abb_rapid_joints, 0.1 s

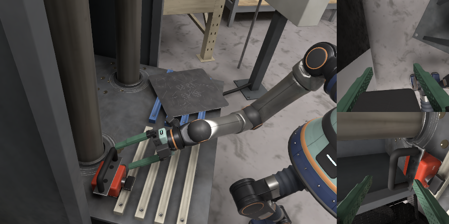R joints 21 13 -20 97 -14 -55 -47, 630 -222 664, 90 -12 -41, -38 21 -90, 80. L joints 94 54 -80 81 -89 103 -152, 494 346 788, 0 0 -100, 0 -100 0, 80. Torso joints 105. Camera 712 272 1334, -27 -67 -69, -96 28 10
T_ROB_R: MoveAbsJ [20.8,13.0,-19.5,97.1,-13.5,-54.7,-46.8], vmax, fine, tool0;
T_ROB_R: g_MoveTo 80.0;
T_ROB_L: MoveAbsJ [94.5,53.7,-80.5,81.2,-89.3,103.4,-152.1], vmax, fine, tool0;
T_ROB_L: g_MoveTo 80.0;
Set_torso [104.8];

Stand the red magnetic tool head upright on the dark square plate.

T_ROB_R: MoveAbsJ [21.3,12.8,-19.6,96.0,-13.6,-54.1,-46.7], vmax, fine, tool0;
